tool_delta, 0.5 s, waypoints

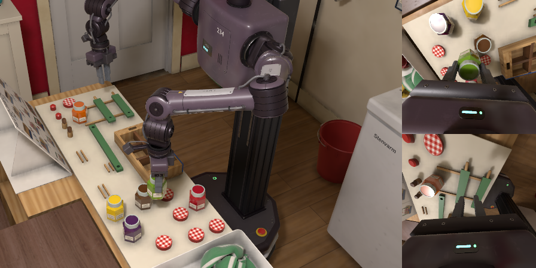R -289 1143 1664, 9 98 -15, 62 6 78, 22. L -53 1125 1116, 0 100 0, -13 0 99, 50. Base. Camera 1280, 4 64 77, 100 -7 0

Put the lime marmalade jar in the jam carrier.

L513633490500500498490 B500500500
